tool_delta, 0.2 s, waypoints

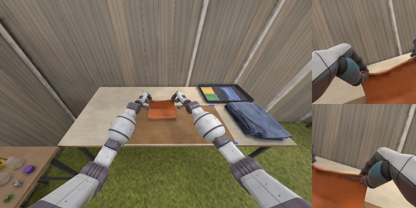R 164 624 761, -39 75 54, 0 -59 81, 0, tips 21 49 154, 31 66 156, 6 66 153. L -58 625 758, 39 74 54, 1 59 -81, 0, tips 21 -47 153, 31 -65 155, 6 -67 153. Base. Head 0 42. Camera 1550, 0 67 74, 100 0 0

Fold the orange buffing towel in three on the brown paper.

R498489506t502517494i498486494m500499499 L498509504500500500501t502486495i498510496m500500500 B500500500 E500500
